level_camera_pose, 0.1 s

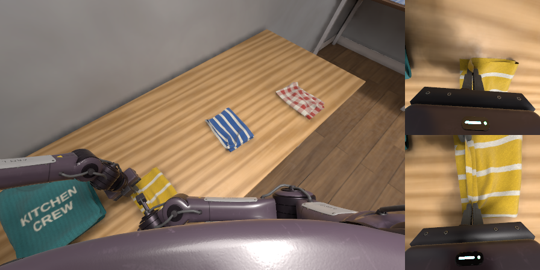R -161 742 106, -19 96 20, 74 0 67, 3. L -268 745 221, 11 99 10, 73 -15 66, 2. Base. Head -6 57. Camera 1593, 0 84 54, 100 0 0
R460685277481596520574500567003 L433686305511599510573485566002 B500500500 E500500

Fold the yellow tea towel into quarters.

R460686277481596520574500567008 L433686305511599510573485566017
